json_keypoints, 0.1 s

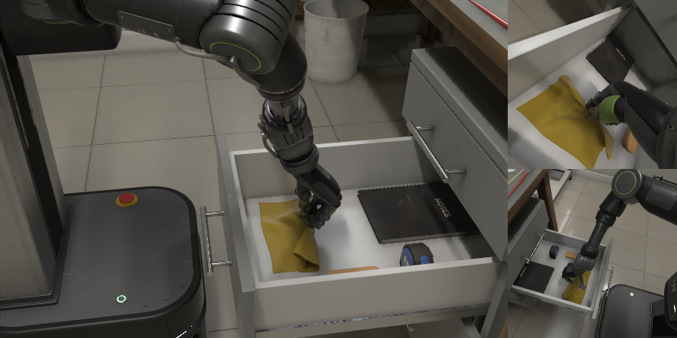R 417 -91 50, -30 -2 -95, 95 5 -30, 0, tips 16 46 112, 25 59 112, 6 59 114, -11 54 112, -28 55 99. Camera 209 -893 752, 11 80 -59, 99 -14 -1
{"arm": {"points": [452.8, -89.3, 164.7, 407.3, -91.7, 53.2, 426.3, -90.7, 47.2], "thumb": [15.8, 46.1, 112.0], "index": [24.8, 58.9, 111.9], "middle": [6.2, 58.7, 114.1], "ring": [-11.2, 54.1, 111.6], "little": [-27.9, 55.5, 98.6]}}

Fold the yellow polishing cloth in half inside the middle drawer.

{"arm": {"points": [461.2, -81.7, 164.3, 411.3, -92.5, 55.3, 429.7, -89.2, 48.3], "thumb": [17.2, 54.4, 109.0], "index": [24.5, 54.5, 110.1], "middle": [6.1, 56.0, 113.1], "ring": [-11.3, 54.7, 111.5], "little": [-27.8, 55.4, 98.7]}}
